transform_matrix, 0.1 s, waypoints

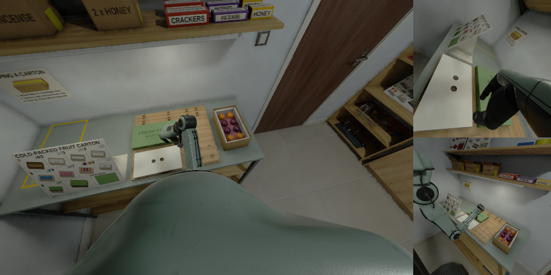R 566 111 141, 8 0 -100, 44 90 4, 19, tips 19 30 149, 20 83 150, 8 53 90, -13 48 80. Base. Head -12 57. Camera 98 -14 869, 53 -11 -84, -20 -98 0
matrix: -0.895 0.439 0.079 0.566 0.441 0.897 0.005 0.111 -0.069 0.039 -0.997 0.141; gripper: 0.019; thumb: 0.019 0.030 0.149; index: 0.020 0.083 0.150; middle: 0.008 0.053 0.090; ring: -0.013 0.048 0.080
base: 0.000 0.000 0.000
head: -0.203 1.000

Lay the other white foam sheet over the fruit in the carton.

matrix: -0.970 0.241 0.046 0.545 0.241 0.970 0.009 0.161 -0.042 0.019 -0.999 0.133; thumb: 0.020 0.030 0.148; index: 0.020 0.082 0.150; middle: 0.008 0.053 0.089; ring: -0.013 0.049 0.080
base: -0.001 0.000 0.001
head: -0.205 0.999
